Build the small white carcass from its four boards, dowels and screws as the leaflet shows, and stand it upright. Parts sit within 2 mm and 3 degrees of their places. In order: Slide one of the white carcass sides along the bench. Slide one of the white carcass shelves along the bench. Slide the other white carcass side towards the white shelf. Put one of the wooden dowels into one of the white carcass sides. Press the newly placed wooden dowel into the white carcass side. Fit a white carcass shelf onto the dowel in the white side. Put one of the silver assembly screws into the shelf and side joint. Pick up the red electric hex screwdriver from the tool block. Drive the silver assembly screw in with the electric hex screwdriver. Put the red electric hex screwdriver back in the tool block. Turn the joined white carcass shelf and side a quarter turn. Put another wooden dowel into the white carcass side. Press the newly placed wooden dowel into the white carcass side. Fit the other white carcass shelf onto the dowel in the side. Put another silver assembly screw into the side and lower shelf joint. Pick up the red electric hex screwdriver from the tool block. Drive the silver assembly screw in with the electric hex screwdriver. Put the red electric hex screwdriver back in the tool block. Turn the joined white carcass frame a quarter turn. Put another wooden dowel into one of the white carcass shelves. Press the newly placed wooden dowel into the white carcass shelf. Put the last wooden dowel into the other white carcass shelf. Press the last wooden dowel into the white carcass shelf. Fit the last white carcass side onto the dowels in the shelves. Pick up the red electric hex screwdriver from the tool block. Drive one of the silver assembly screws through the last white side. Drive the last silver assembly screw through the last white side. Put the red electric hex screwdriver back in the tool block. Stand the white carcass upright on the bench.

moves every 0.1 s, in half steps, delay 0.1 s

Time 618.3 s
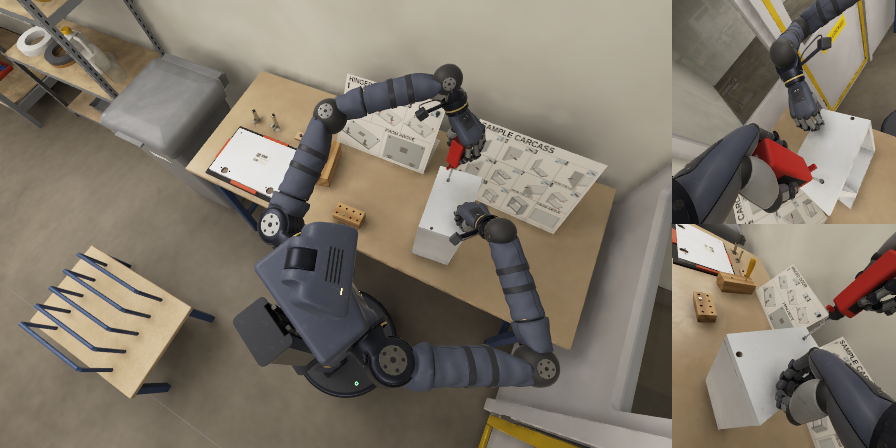C566 R565752355500600502479498598001t515542620i521556622m504561623r487566622l472568609e585722255 L560715396501600504438498579035t513478624i523428626m504428625r487437621l472417610e472682411

L505520505
L505522505r500501500
hold
L505524507t499454479r500499500
hold
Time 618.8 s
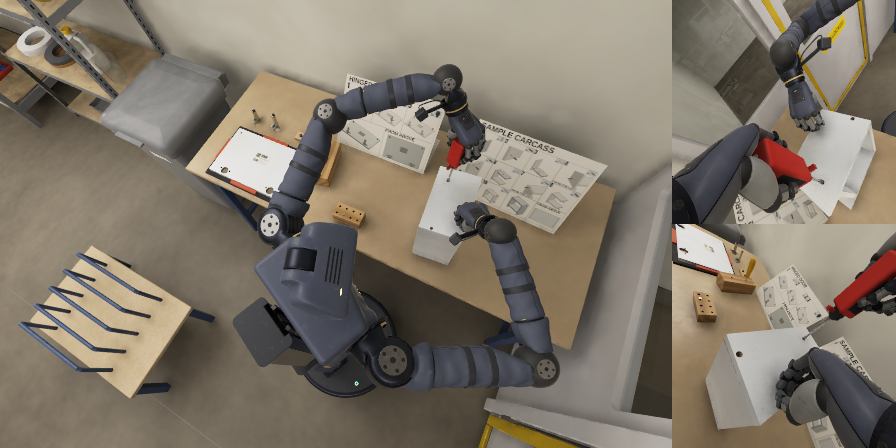C566 R565752355500600502479498598001t515542620i521556622m504561623r487566622l472568609e585722255 L560715396501600503438498579035t513478624i523428626m504428625r487438621l472417610e472682411

L505526507
Lt501454480r500503499
hold
Lt496454479i497530490r500499500
